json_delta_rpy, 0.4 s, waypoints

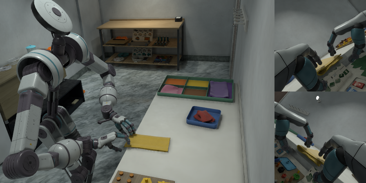R 429 -107 10, 66 27 -71, 65 27 71, 58, tips 21 19 153, 30 97 155, 6 97 154. L 439 9 10, 60 -37 -71, -60 38 -71, 57, tips 21 -19 153, 30 -97 155, 6 -97 155. Base. Camera 842 -1306 1024, -21 87 -45, 98 20 -7

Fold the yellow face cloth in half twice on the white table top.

{"right": {"position": {"x": 7.2, "y": 19.4, "z": -0.1}, "thumb": {"thumb_x": 0.1, "thumb_y": 0.4, "thumb_z": 0.0}, "index": {"index_x": -0.1, "index_y": 0.1, "index_z": 0.0}, "middle": {"middle_x": 0.0, "middle_y": -0.3, "middle_z": 0.1}}, "left": {"position": {"x": 4.1, "y": -16.2, "z": -0.9}, "thumb": {"thumb_x": 0.2, "thumb_y": -0.6, "thumb_z": 0.0}, "index": {"index_x": 0.0, "index_y": -0.2, "index_z": 0.0}, "middle": {"middle_x": 0.2, "middle_y": 0.4, "middle_z": -0.1}}, "base": {"forward": 0.1, "left": -0.1, "turn_left": 0.0}}
